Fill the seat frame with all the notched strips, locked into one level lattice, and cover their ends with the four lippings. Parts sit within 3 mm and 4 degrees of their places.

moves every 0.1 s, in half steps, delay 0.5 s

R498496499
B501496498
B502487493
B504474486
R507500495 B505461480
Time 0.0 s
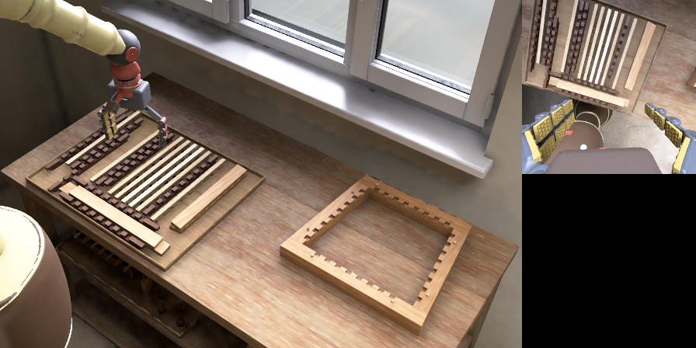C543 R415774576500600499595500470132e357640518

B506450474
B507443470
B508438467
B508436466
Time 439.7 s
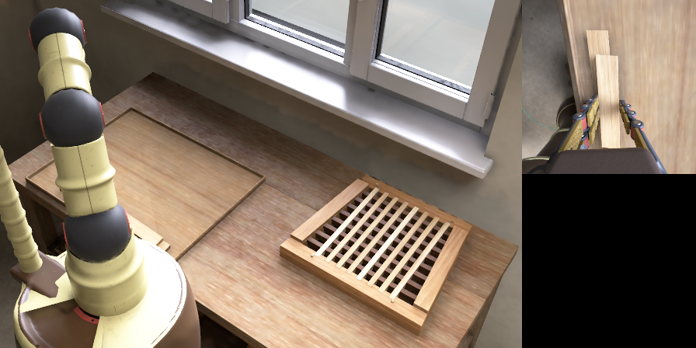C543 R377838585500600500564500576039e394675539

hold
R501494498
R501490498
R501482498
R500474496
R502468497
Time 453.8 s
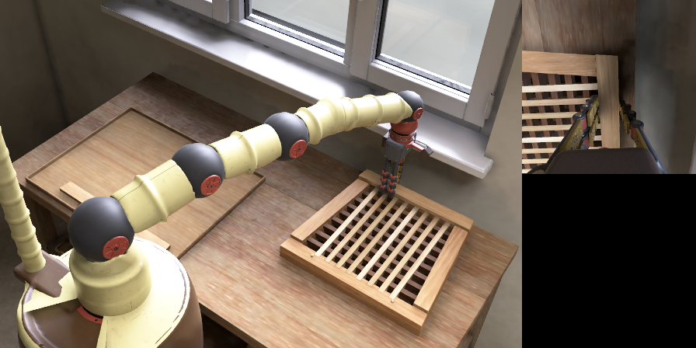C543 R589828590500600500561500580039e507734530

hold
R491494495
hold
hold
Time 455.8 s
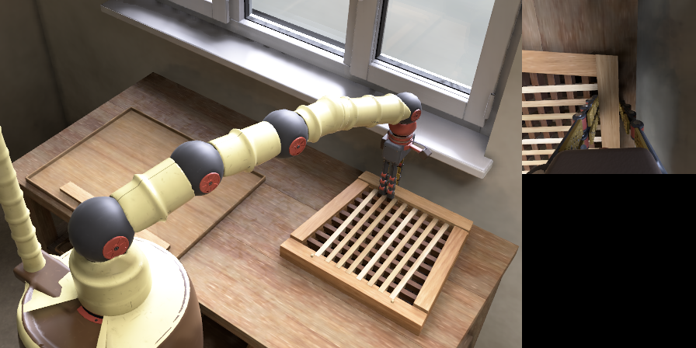C543 R589830590501600499561500579039e507732530

hold
hold
hold
hold
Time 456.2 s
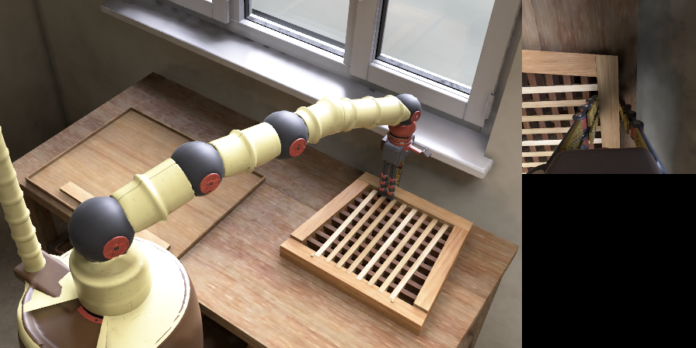C543 R589831590502600499561500579039e507733531

hold
hold
hold
R495498497500500500514
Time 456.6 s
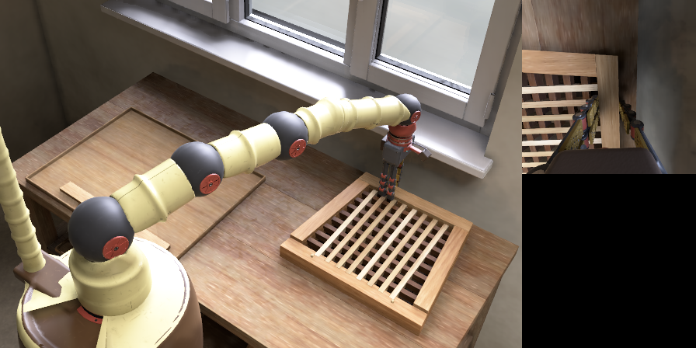C543 R589831590501600499561500579039e507734531

hold
hold
hold
hold
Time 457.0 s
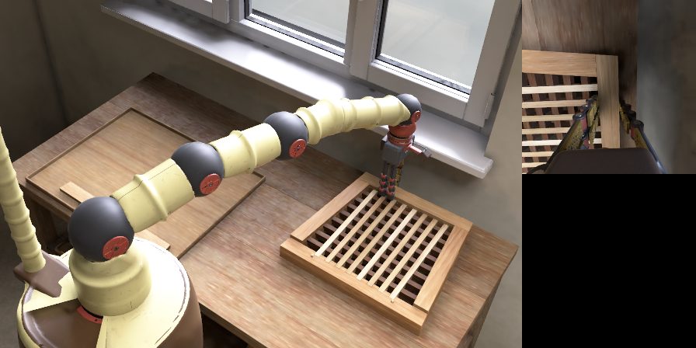C543 R589831590501600499561500579039e507734531

hold
hold
hold
hold
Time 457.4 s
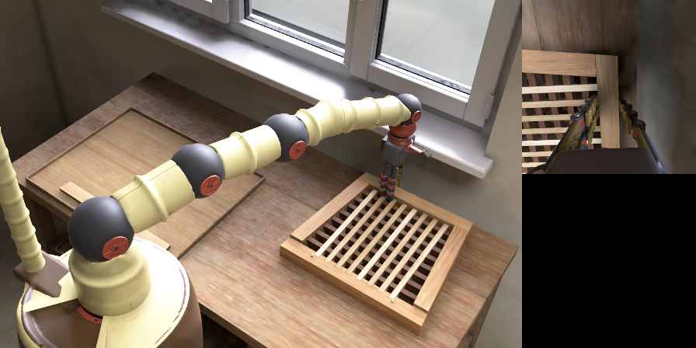C543 R589831590501600499561500579048e507735531

hold
R493488496
R493478496
R492464498
R485458498
R465458496
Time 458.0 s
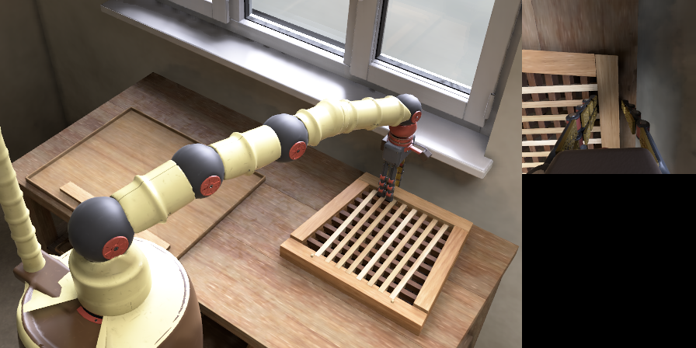C543 R589831590501600499561500579052e507735531

R443466495e479414504
R420476491
R406484487
R393500484
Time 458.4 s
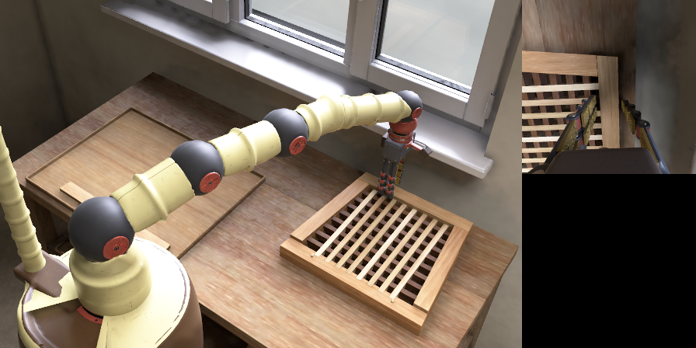C543 R588827590501600499561500579053e507732530

R397496491
R396494493
R393494493
R393492493
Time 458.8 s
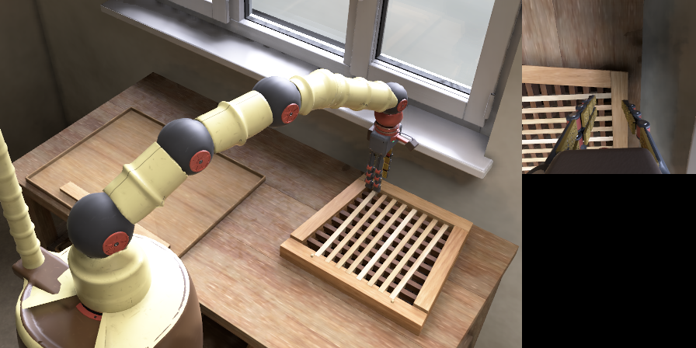C543 R576821589502600500561499579053e502710530

R395492494
R392496491
R391500485
R392500483501500503500
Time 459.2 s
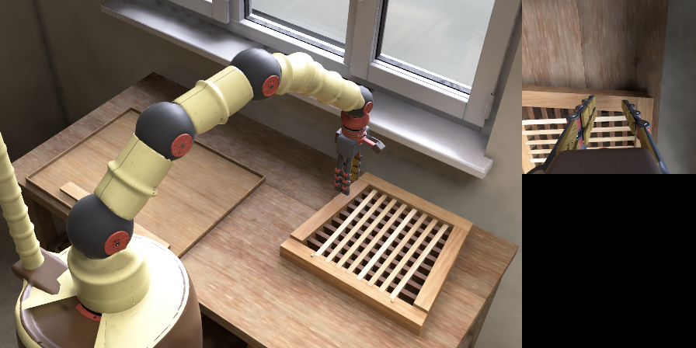C543 R554822587502600499561499579053e491693530

R392496486
R394494487
R396494488
R397496486
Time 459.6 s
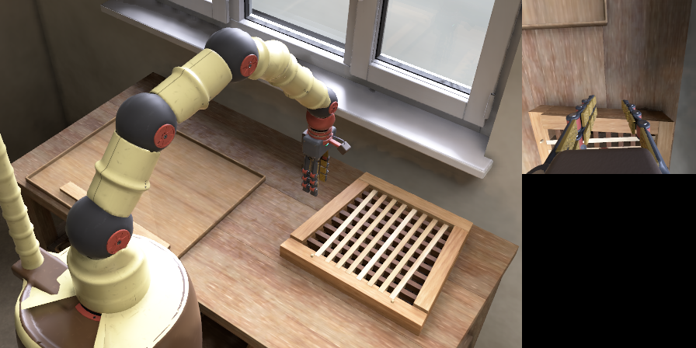C543 R531822585502600499561499579053e480681530

R399496487
R396496488
R395494490
R396494488
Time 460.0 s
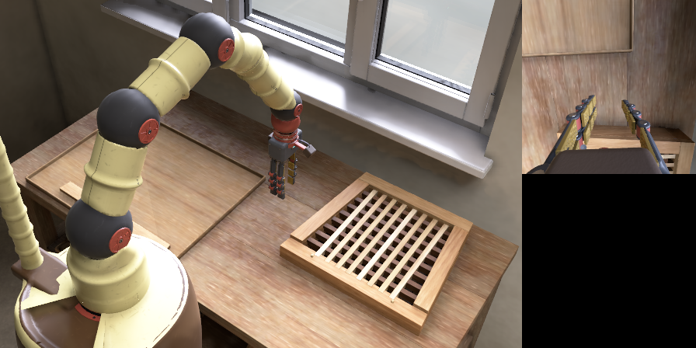C543 R508821583502600500561499579053e468672529

R399494487
R399494487
R399494487
R398494489
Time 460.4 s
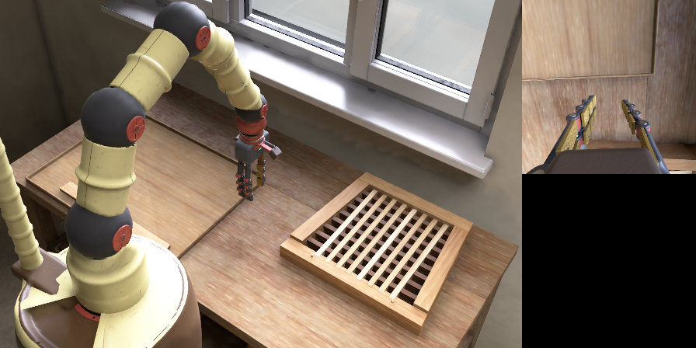C543 R486821580502600500561499579053e457667529

R396494488
R395494490
R392496491501500503500
R392496491
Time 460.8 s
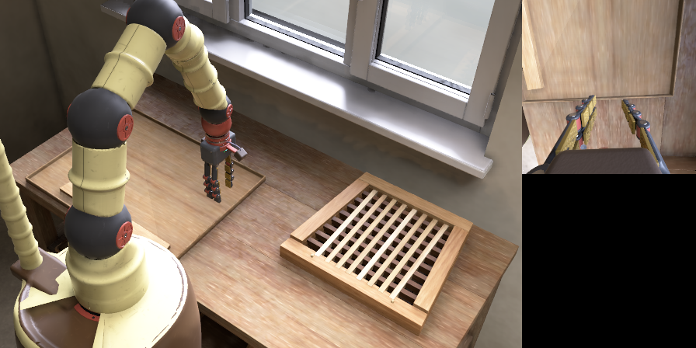C543 R464820578502600500561499579053e445662528

R395492490
R398494489
R399496487
R399496487
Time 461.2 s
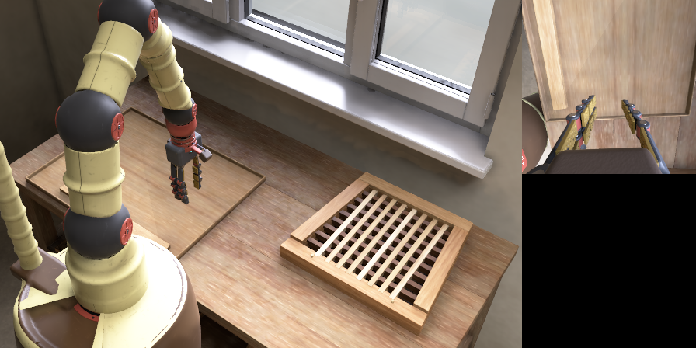C543 R442820576502600500561499579053e433659528

R399496490
R403498492
R412500493
R427518495
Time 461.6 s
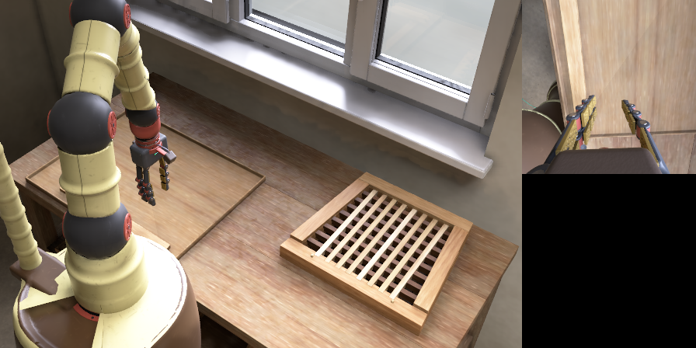C543 R419820574502600500561499579053e420657527

R446538497
R471552497
R489552498
R501548498
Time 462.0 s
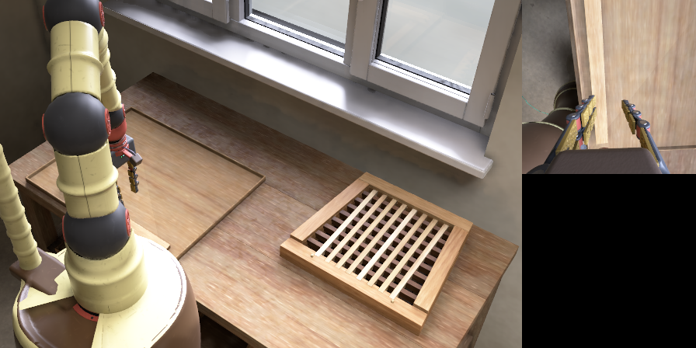C543 R398820572502600500561499579053e408657526

R503542499
R502534501
R500526500
R500516500
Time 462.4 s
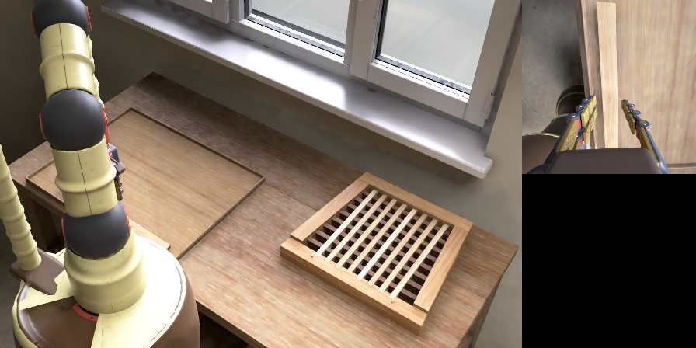C543 R389829572502600499561499579053e401662530

R499512497
hold
hold
hold
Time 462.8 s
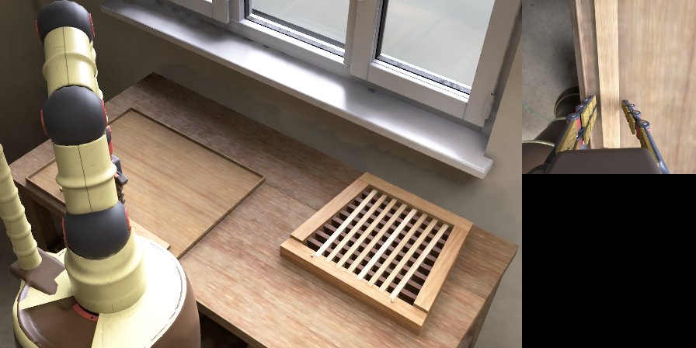C543 R389838572501600499561500579053e399670536

hold
hold
hold
hold
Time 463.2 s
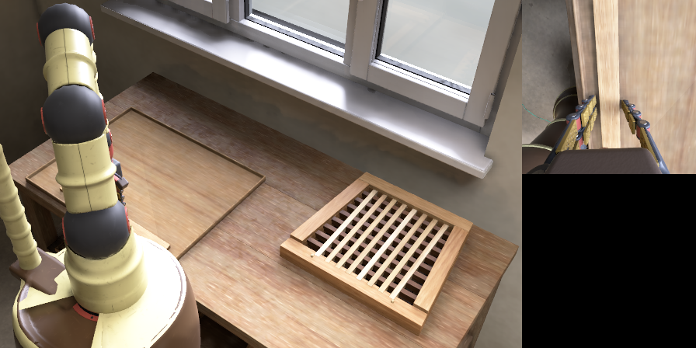C543 R389840572501600500561500579053e399672538

R504498498
R506498497
hold
hold
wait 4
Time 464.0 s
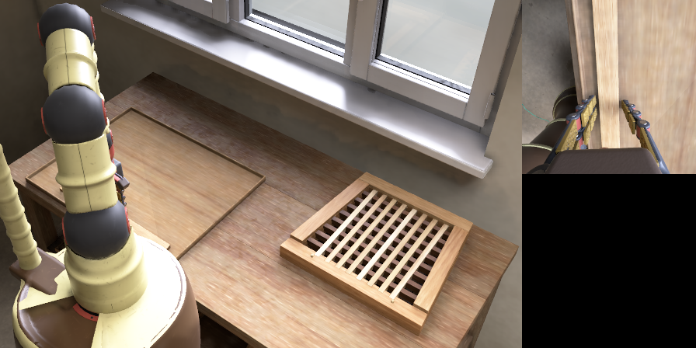C543 R389840572501600500561500579053e399672538

hold
hold
R501496498502500501480
hold
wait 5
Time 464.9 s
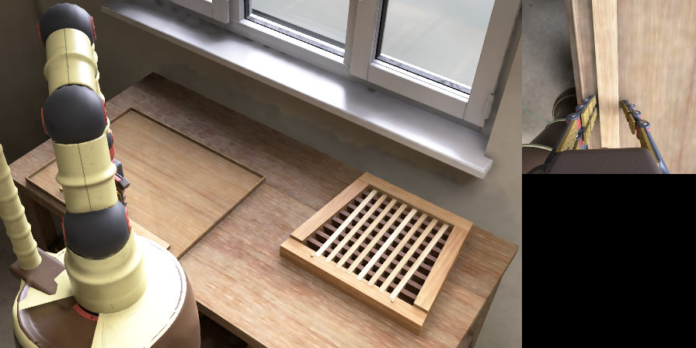C543 R389840572501600500561499579053e400672538

hold
R499498497500500500492
hold
hold
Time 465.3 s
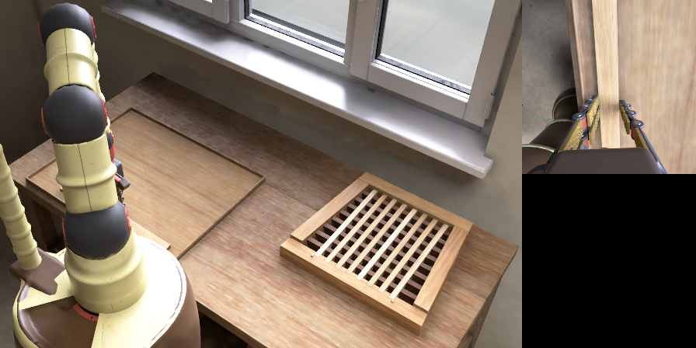C543 R389840572501600500561499579039e400672538

hold
hold
hold
hold
hold
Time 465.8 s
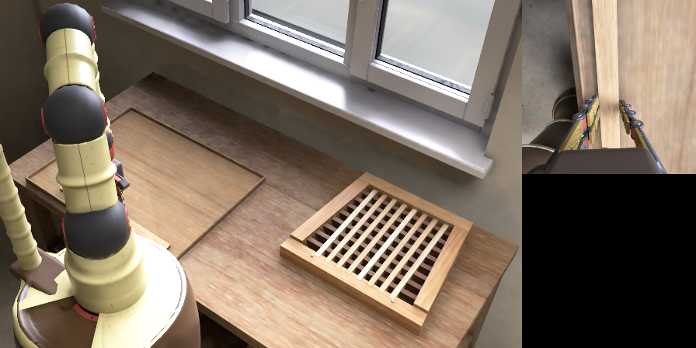C543 R389840572501600500561499579039e400672538

R501490498e502502492
R503480499
R501466498
R500456500
R499448502
R505442499
R528440491
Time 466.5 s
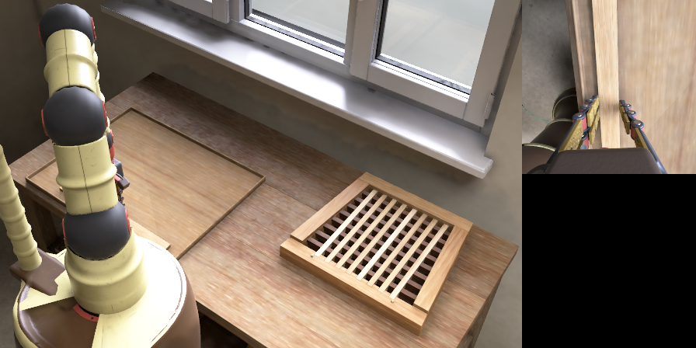C543 R389840573501600500561499579039e400672537

R553444480
R577460471
R590478464
R595492460
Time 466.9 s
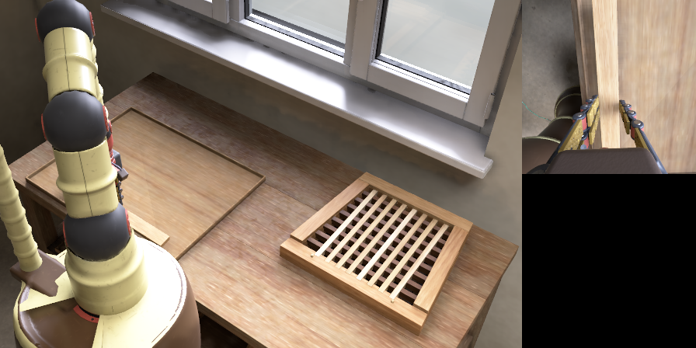C543 R389831573501600501561499579039e401666532

R595496460
R595498460
R594496457
R597494457
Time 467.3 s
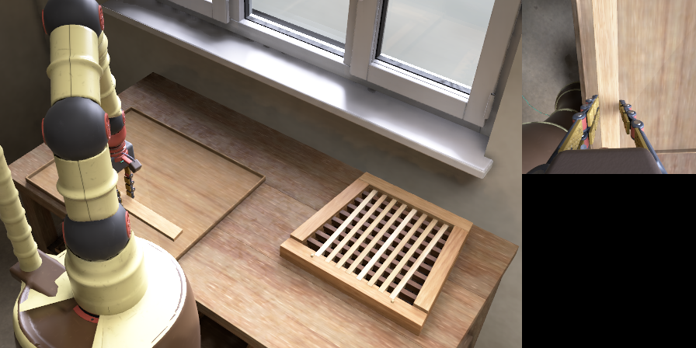C543 R402821568500600501561500579039e408658524

R600494456
R597492457
R593492459
R596496463
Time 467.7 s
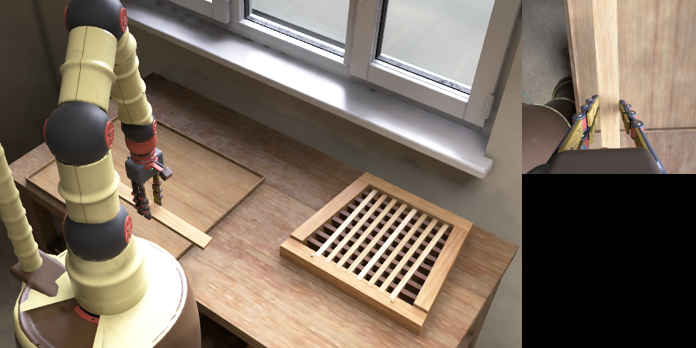C543 R422821561499600501561500579039e420655520

R601498466
R602498464
R600494463
R601496461498500496500
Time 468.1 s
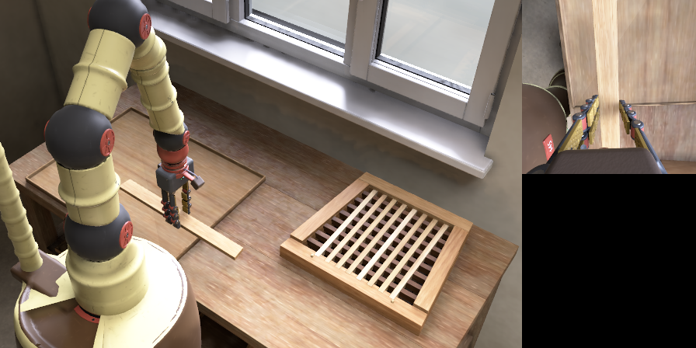C543 R442820552499600501561500579039e431654515

R601496461
R599496460
R598494459
R599492460
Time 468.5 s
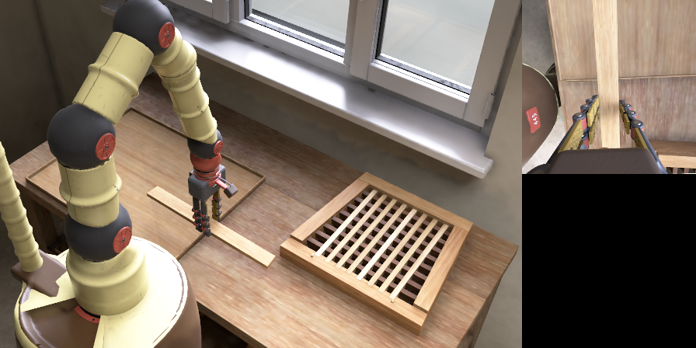C543 R463820544499600501561500579039e443654510

R600492463
R601494461
R600494459
R601496457
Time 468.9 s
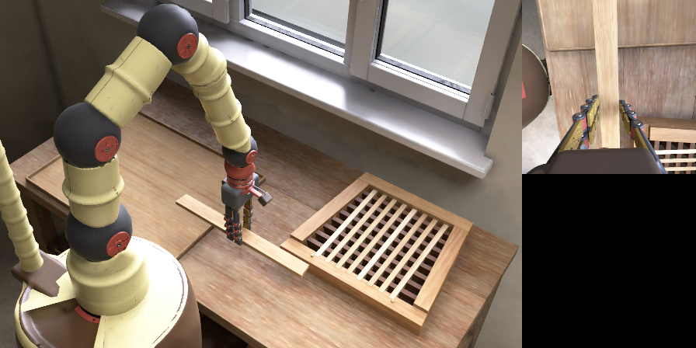C543 R484819536500600500561500580039e454655505

R599498458
R595496460
R591494463
R585492466
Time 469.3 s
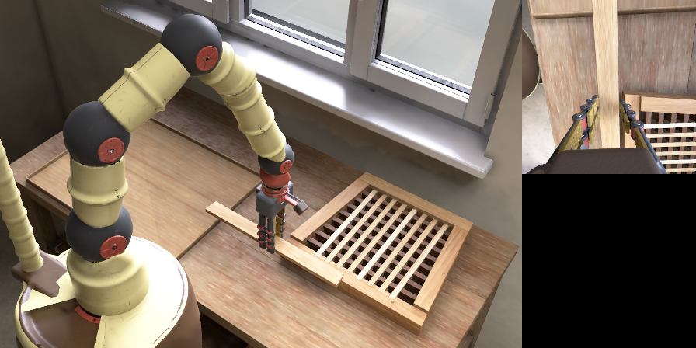C543 R505818528500600500561500579039e464657500

R578494469
R572496475
R566500478
R559502479
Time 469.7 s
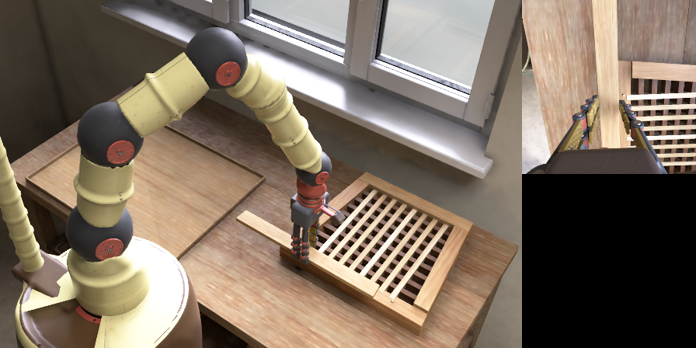C543 R525818520500600500561500579039e475660495

R550504478
R537514484
R524522491
R509526496
